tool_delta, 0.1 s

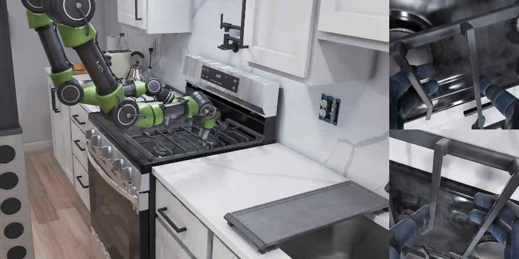R 86 658 1713, 2 95 31, -65 25 -72, 46, tips 0 -34 145, 12 33 145, -12 26 145. L -39 659 1808, 28 95 -14, 95 -25 21, 47, tips 0 35 145, 12 -32 145, -12 -27 145. Base. Camera 725, 1 34 94, 100 -3 0

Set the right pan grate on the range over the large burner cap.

R500500493500499498485t500525492i500481497m500487497 L499501494500500502485t500475492i500520496m500513496 B498542501
